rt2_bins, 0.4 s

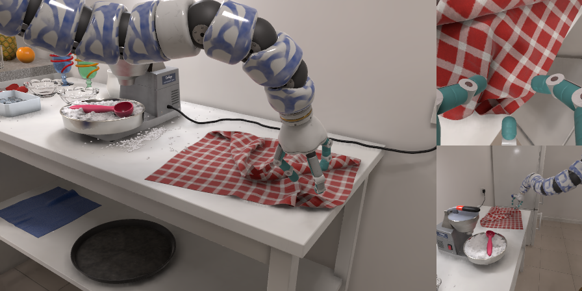R 595 -645 57, 41 -14 -90, 16 -96 22, 56, tips 0 -36 147, 31 18 147, -31 18 146. Camera -137 -893 406, 78 51 -36, 56 -83 3

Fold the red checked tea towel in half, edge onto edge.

0 129 132 126 129 148 159 155 128 128 128 128 128 128 128 128 128
